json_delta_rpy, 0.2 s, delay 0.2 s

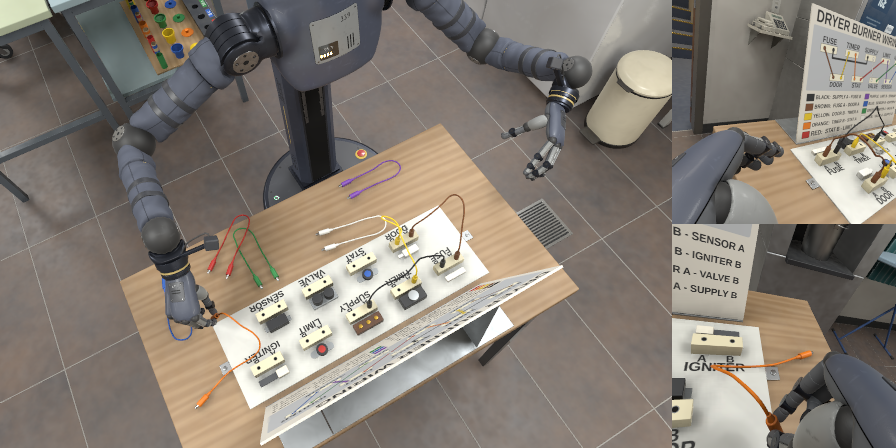R 496 -545 67, 17 23 -96, 85 -52 3, 1, tips 13 34 125, 16 56 126, 7 44 67, -10 41 60, -22 40 54. L 539 235 139, -15 -79 -59, -96 25 -9, 96, tips 15 12 123, 21 -106 124, 4 -106 125, -13 -107 122, -28 -104 102. Camera 941 -442 1131, -42 20 -89, 51 86 -4

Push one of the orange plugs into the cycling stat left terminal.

{"right": {"position": {"x": 5.2, "y": 10.9, "z": -10.6}, "rotation": {"roll": -6.8, "pitch": 4.9, "yaw": 0.7}, "grip": 0.00}}
